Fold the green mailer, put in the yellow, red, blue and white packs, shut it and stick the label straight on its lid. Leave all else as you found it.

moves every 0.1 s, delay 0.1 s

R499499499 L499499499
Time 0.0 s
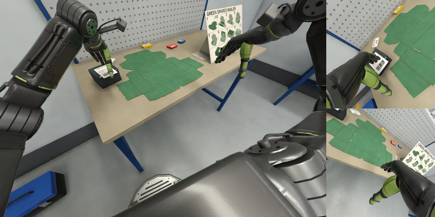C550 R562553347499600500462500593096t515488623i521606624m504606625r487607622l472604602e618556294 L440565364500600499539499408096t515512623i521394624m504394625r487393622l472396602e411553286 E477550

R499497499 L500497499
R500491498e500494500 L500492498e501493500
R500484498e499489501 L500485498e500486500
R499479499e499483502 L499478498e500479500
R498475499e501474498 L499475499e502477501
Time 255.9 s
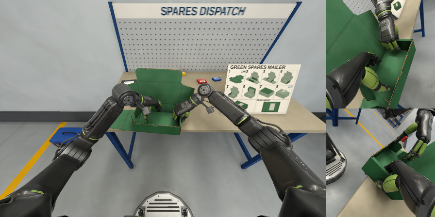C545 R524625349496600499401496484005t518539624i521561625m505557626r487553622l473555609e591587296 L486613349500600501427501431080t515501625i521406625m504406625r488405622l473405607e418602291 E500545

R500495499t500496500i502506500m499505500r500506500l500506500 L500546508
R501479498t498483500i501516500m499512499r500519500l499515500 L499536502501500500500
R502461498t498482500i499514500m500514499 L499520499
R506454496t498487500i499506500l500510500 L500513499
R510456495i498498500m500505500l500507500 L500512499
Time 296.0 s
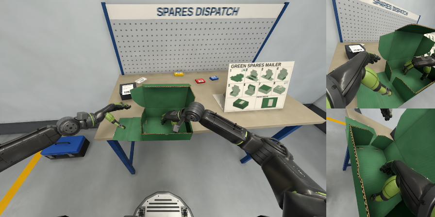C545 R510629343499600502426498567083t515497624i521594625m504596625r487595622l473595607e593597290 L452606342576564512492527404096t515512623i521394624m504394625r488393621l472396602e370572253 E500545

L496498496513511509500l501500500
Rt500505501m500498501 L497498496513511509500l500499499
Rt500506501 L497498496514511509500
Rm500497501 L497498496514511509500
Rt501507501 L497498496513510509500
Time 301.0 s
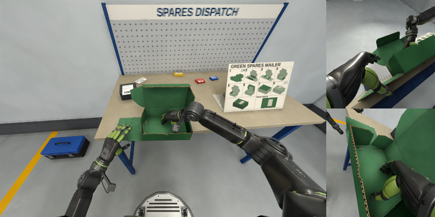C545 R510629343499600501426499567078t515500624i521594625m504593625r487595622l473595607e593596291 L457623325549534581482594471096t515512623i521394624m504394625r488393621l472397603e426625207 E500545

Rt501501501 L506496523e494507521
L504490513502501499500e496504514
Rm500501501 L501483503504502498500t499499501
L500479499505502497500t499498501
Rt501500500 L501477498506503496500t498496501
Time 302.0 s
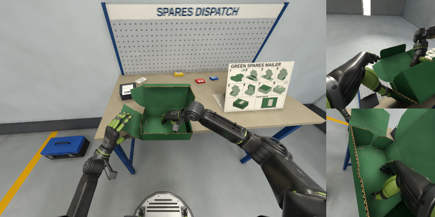C545 R510629343500600501426499567078t515501625i521594625m504593625r487595622l473595607e593596291 L462605329562512578493599491096t514514622i521394624m504394625r488393621l472397603e427629218 E500545

Rm501503501 L503496500502503498500t501494502
hold
Rt500498499 Lt502494501
Rt500497499 Lt502494501
Rm501504500
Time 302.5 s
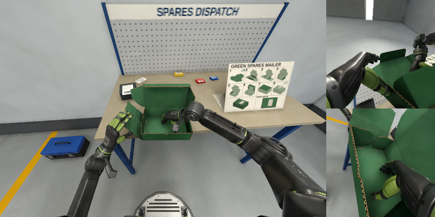C545 R510629343499600501426499567078t515500624i521594625m504593625r487595622l473595607e593596290 L462605328564509576494600493096t514511623i521394624m504394625r488393621l472396603e427629219 E500545

L504497502502503498500t502495501
L507494504506509495500t502498500
Rt499496500m500504501 L510493504508513492500
L513495504508514491500
Rm500505501 L511498502508511491500
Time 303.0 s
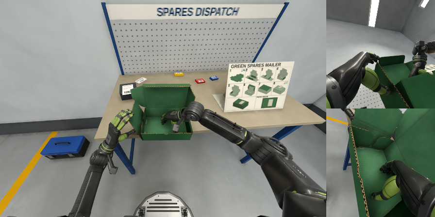C545 R510629343500600501426499567078t515500624i521594625m504593625r487595622l473595607e593596290 L466602329575497567502600502096t516509623i521394624m504394625r488393621l472396603e428630226 E500545

L504501500508506490500
Rt499496499 L500503498507503490500
L499504498507502490500t501497502i500501500m500502500r500502500l500501501
Rt499495499m501506501 L500506500506503492500t501488503i500516501m500512500r500513500l500510505e508501512
L502508503504503495500t501489502m500512500e503500512
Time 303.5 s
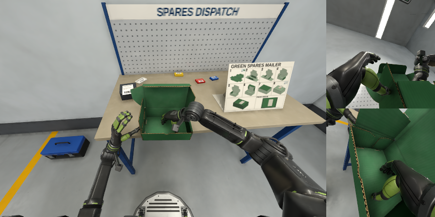C545 R510629343500600501426499567079t515500624i521594625m504593625r487595622l473595607e593596291 L467602328578474557521597515096t514508623i521396624m504395625r488394621l472397603e435632234 E500545

Rm501507501 L503509505502503496500t501493500m500512500r500512500l500509504
L504510504502504496500t502496500i500505500r500506500
Rt500497500 L505507505499504501500t502497500i500505500m500505500r500505500l500504501
L506503506494503509500t502496500m500505500r500505500l500504501
L507499506492502513500m500505500r500505500l500504501
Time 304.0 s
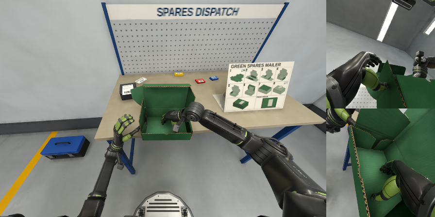C545 R510629343499600502426498567081t515498624i521594625m504594625r487595622l473595607e593597290 L467606330581472552523596515067t513493625i521413625m504410625r488410621l472409608e435632240 E500545

L507499505491502514500t502497500i500502500m500502500r500502500l500501501
L507499505491503515500t502503500i500499500e483497496
Rt500499500 L507499506491503515500t503505500i500498500l500499500e487497499
Rt501499500m501507501 L506498507491504514500t503508500e484496504
Rm501507500 L505498507492506514500i500499500m500501500e476493509
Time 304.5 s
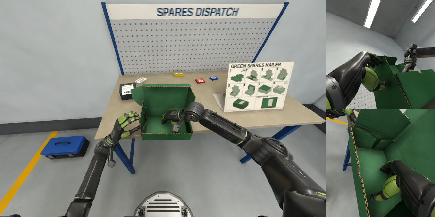C545 R510629343499600501426498567081t515498624i521594625m504594625r487595622l473595607e593597290 L470607333588506548494600497064t514492624i521413625m504413625r488413621l472411609e424630239 E500545

Rt501500500 L505499507493508514500t504510500i500495500m500496500r500496500l500497499e471490515
Rm500507500 L505500507494509513500t503506500i500498500m500499500r500498500l500499500e472487519
L505500507494510513500t501508500i500491500m500493500r500493500l500494498
L505501508495510513500t499502500
Rm500505501 L505502508496510512500t498500500i500493500
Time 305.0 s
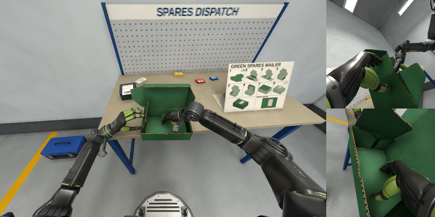C545 R510629343500600501426499567082t515498624i521594625m504596625r487595622l473595607e593596290 L472608336589533530468594490082t517503624i521405625m504407625r488407622l472406608e409623250 E500545

L505502507496511512500t498500500i500495500m500497500r500497500l500497499
Rt500501500 L505502507497511513500t499502500i500495500m500496500r500496500l500496498
L505502507498511514500
Rm500504501 L506502506498511514500i501500500
Rt501502500 L506502506498511514500t500499500i500502500m499500500r500501500l500497499
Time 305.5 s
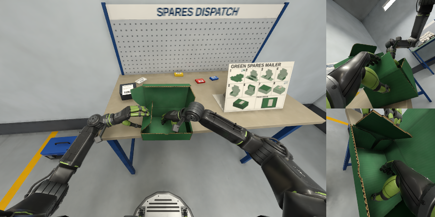C545 R510629343499600501426499567082t515498624i521594625m504595625r487595622l473595607e593596290 L474610338584553511447585494089t515504624i521398625m505403625r488402622l472402606e404616262 E500545

Rm499504501 L507503504499507514500t500496501i500502501m499501501l500501501
L508505502500503513500t500486502i499507502m500505501r500505500l500504502
Rt501503500 L508506500499501513500t501473500i499514502m500509500
Rt501503501 L507505500499500514500t502459495i499522502m500513499
Rm500503502 L506505500500499513500t502472497i500514501m500509500
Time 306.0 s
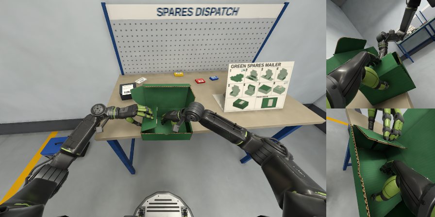C545 R510629343499600501426499567082t515498624i521594625m504595625r487595622l473595607e593596290 L476614339566575502425567497065t515489626i520410627m504410625r488407621l472405607e401607274 E500545

Rt501504501 L508504500500500512500t501479497i500510499m500506500r500505500l500505502e493489508
L510503499500500512500i500509498m500507500r500511500l500511502
Rt502506501 L510505499500500512500t500491498i500505498m500505500
L509506499500500511500t500498499i500499499m500502500
Rt502506501m501504501 L507508499499500510500t500499499i500496499m500499500
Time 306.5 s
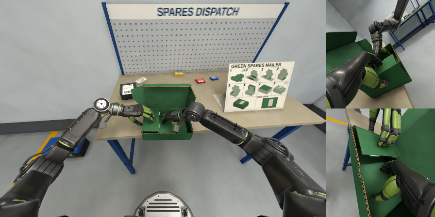C545 R510629343499600502426498567082t514498624i521594625m503595626r487595622l473595607e594596290 L478616340548588503412548497052t515485625i520418626m504418624r488417621l472416609e398601279 E500545

Rt502506501 L506509499499501510500m500499501
Rt502506501m501503500 L505510499499501510500i500499500m500501501
L504511500499500510500
Rt502506501 L503511499499500510500
L502511499498500510500
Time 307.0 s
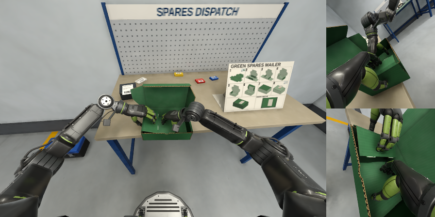C545 R510629343500600501426499567082t514499624i521594625m504596625r487595622l473595607e593596291 L478618340532595502405532496057t515486624i520414625m504414625r488418621l472416609e398598283 E500545

Rm501501501 L501511499498501510500
Rt502506501 L500511499499501511500r500501500
Rm500501501 L499506500500500510500t500495500i500504500m500505500l500504500
Rm500501501 L498505500500500509500t500495500
Rt502507500 L497505500500500509500i500504500m500505500l500504500
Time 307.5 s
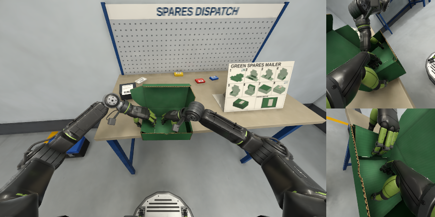C545 R510629343499600501426499567082t515498624i521594625m504596625r487595622l473595607e593596290 L477622339516599501401516497050t515482624i520417626m504418625r488418621l472418609e399596285 E500545

Rm500500501 L496505500499500509500t500496500i500503500m500504500r500501500l500503500
L495504500499500508500t500496500i500504500m500504500l500504500
L495503502500500505500t500496500m500504500
Rt502508501m500499501 L496501503t500496500i500504500m500505500l500503500
L496500505m500505500r500501500l500503500
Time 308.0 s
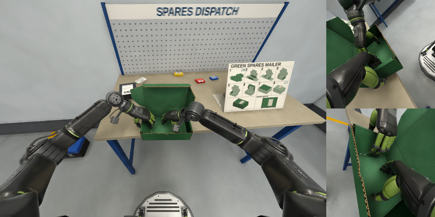C545 R510629343499600501426499567082t515498624i521594625m504596625r487595622l473595607e593596290 L474625340503600500400503497039t515476624i520422626m504423625r488419621l472424609e400593288 E500545

L496499506t500497499i500504499m500505499l500503500
Rm499498501 L496498506t500497499i500504499m500505499l500504500
L496498505500499499500t500496499i500504499m500505499
Rt501509502 L498499504t500496500m500505500r500501500
L498500502t500496499i500503500m500505499
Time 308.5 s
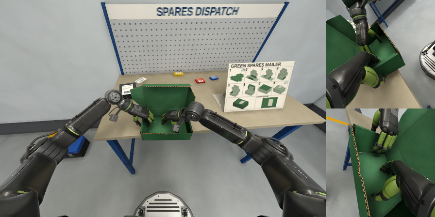C545 R510629343499600501425499567082t515498624i521594625m504596625r487595622l473595607e593596290 L473624343504600500400504496030t516471623i520426625m504426625r488420622l472429609e401593289 E500545

Rm500497502 Lt500495499i500504500m500505499l500501500
Rt502509501 Lt500494499i500505500m500506499r500502500l500502500
Lt500494499i500505499m500506499
Rm500497501 Lt501494499i500506499m500506499l500503500
Lt501494498i500506499m500507499r500502500l500503500
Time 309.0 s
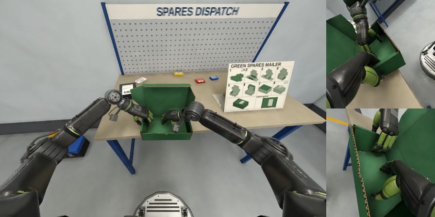C545 R510629343499600501426498567081t515499625i521594625m504595626r487595622l473595607e593596290 L472624343504600500400504496018t516464622i521431624m504430625r488422622l472431609e401593289 E500545

Rt502509501 Lt501493498i500506499l500503500
Lt501492498i500507499m500507499r500502500
Lt501491497i500507499m500507498r500502500l500502500
Lt501489496i500508498m500508497r500503500
Rm500496501 Lt501488496i500509498m500508498l500502500
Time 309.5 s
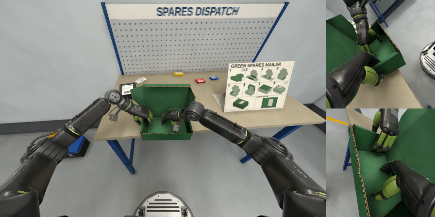C545 R510629343499600501426499567081t515499625i521594625m504595625r487595622l473595607e593596290 L472624343504600500400504496015t516463622i521433625m504432626r488425622l472434609e401593289 E500545

L500499500t501487495m500509498r500503499
Rt501510500 Lt501486495i500509498m500508498r500503499
Rm500496500 Lt501484494i499510498m500509497l501502500
L501499499t501483493
Lt502482492i499510497m500509497r500502500
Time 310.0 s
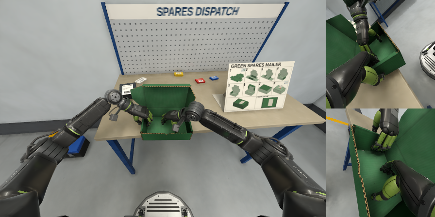C545 R510629343499600501426499567081t515499624i521594625m504595625r487595622l473595607e593596290 L472624343504600500400504496011t516462622i521436625m504435625r488429621l473435609e401593289 E500545

Lt502480492i500510497
L502499500t502480491l500501500
Rt502510501 Lt502479490i500509497m500507497r500502500l500501500
Rm501496502 Lt502479490i500509497m500507498
Rt502510502 Lt502478490i500510497r500502500l500502500
Lt503477488m501508497r500502500
Lt503475487i499511496m501509497r500502500
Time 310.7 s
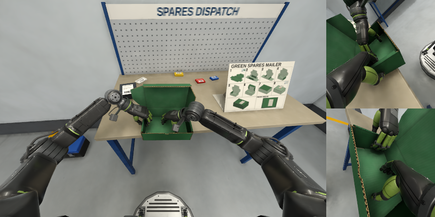C545 R510629343500600501426499567079t515500625i521594625m504594625r487595622l473595607e593596290 L472625343504600500400504496004t516459621i521440624m505439625r488433621l473438609e401593289 E500545

Lt503473487i499512496r500502500l500502500
R502509496t501509500i500496500m501493500r500495500l500495502 Lt503473486i499513495r500503500
R502499496t500507500i500497500m500498500r500494500l500496501 Lt503472485m500510496
R501487497t501524500i499488501m500493500 Lt503471484i500514495r500503500l500503499
R501476498t502540493i499477499m500487499r500494500l500497501 Lt504469483i500515494m500512495r500503500
R499470497t503543489i499474497m500485498r500494500l499497500 Lt504469482i499517493
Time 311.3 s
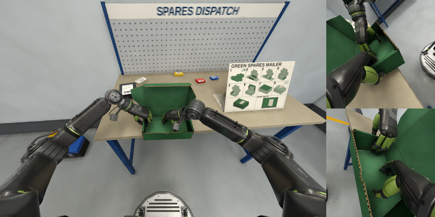C545 R510624342500600500426500567048t516522625i521582626m504587625r487588622l474587610e593594291 L473624343504600500400504496003t516458622i521439625m504439625r488437621l473439609e401592288 E500545

R489467492502503501500t499492500i500502499m500498500r500497500l499500500 L500499501t504468482i499518493m500513495r500503499l501502500
R477464485504505502500t498477504i501507501m500497501r500492500l499494500 L499499505
R471463483505506502500t498472505i501510501m500500501r500495500l500494499 L499499507t504467480i500520492m501513494r500503499
R471465484505507502500t499488501l499500499 L499499507
R477479487506509504500t500496500l499503498 L499500508t503466478i498522490m501514493l500502499
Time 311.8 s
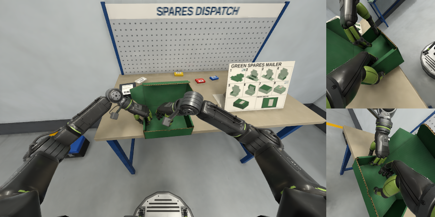C545 R500607337497600506431494572047t515517624i521579625m504579625r487580622l474578611e587591297 L473624345504600500400504496003t517457622i522439625m504440626r488439620l473440609e402592290 E500545

R484493490509512505500l499503498 L500499508
R488501491510513505500 L501499504
R489501491510513506500
R488501491510513506500 Lr500502500
R488501492510513505500
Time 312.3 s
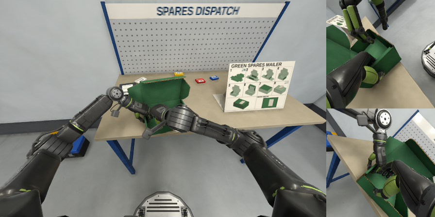C545 R490604332491596526453473584050t515515624i521579625m504579625r487580622l473581609e576597298 L473624348504600500400504496002t516456621i516438624m503441625r488441620l473442608e404592291 E500545

R488501492509513505500e480511498
R488501492510513506500e479510497
R488501492510513506500 Lt503467479i504523490r500502500
R487502493509513505500
R484510495508510504500
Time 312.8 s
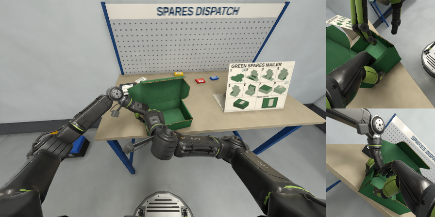C545 R483605329490589545479454586050t515514624i521579625m504579625r487580622l473581609e563604296 L473625348504600500400504496002t516456621i516438624m503441625r488443620l473442608e404592291 E500545

R482518497506507503500
R489514498 Lt502467479i504524490r500503499
R496505499
hold
R502499499500500500500 L501499499
